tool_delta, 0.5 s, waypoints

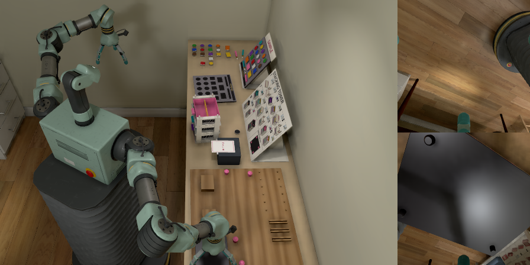R 82 1334 572, 0 100 0, 4 0 -100, 142, tips 0 -94 138, 82 47 139, -82 47 138. L -422 1082 1510, 0 100 0, 88 0 -48, 142, tips 0 82 147, 71 -41 147, -71 -41 147. Base. Camera 1391, 2 74 67, 100 -2 0

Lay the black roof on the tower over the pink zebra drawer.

R500500516500500500500t500500500i500500500m500500500 L500500501 B500500500
